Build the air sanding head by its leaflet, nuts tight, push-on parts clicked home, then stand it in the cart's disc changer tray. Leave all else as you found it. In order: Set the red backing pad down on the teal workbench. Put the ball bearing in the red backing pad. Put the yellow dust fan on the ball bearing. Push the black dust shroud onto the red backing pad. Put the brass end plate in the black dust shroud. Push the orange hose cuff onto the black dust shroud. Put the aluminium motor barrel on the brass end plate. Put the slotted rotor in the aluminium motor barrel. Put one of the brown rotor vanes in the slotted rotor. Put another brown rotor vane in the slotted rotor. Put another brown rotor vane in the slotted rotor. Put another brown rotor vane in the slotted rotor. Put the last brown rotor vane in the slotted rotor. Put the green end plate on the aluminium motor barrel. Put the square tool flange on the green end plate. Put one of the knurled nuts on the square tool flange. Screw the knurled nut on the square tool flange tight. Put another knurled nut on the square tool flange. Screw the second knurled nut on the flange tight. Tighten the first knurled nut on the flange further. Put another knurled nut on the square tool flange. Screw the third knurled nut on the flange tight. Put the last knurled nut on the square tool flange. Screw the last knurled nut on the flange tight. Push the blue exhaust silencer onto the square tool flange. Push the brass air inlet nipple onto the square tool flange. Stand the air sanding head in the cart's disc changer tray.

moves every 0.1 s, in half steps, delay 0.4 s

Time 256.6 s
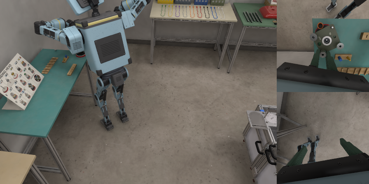C544 R446780780500600500583500555110e515691770 L336790732500600500467501406021e289715674

hold
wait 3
L500500500500546500500
L500500500500592500500
L500500500500608500500
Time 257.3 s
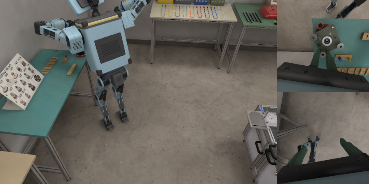C544 R446780780500600500583500556110e515691770 L336790732500600500467500406021e289715674

L500500500500604500500e502496501
L500500500500580500500
L500500500500552500500
L500500500500540500500
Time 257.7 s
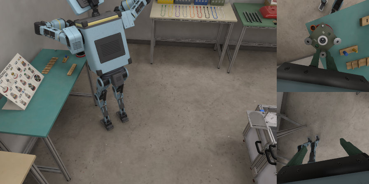C544 R446780780500600500583500556110e515691770 L336790732500600500424500435021e289716674

L500500500500538500500
L500500500500536500500
L500500500500540500500
L500500500500566500500
